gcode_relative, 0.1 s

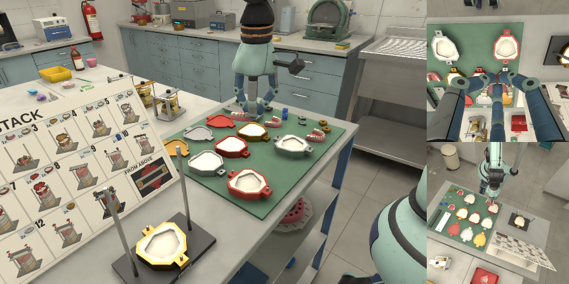R 352 141 216, 1 -1 -100, 51 86 0, 9, tips 0 -13 145, 10 5 146, -12 6 147. Base. Camera 49 588 476, 59 -61 -53, -74 -67 -5

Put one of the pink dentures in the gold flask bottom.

G91 G1 X-0.6 Y21.7 Z8.8 A0.0 B0.0 C0.0 S0.0
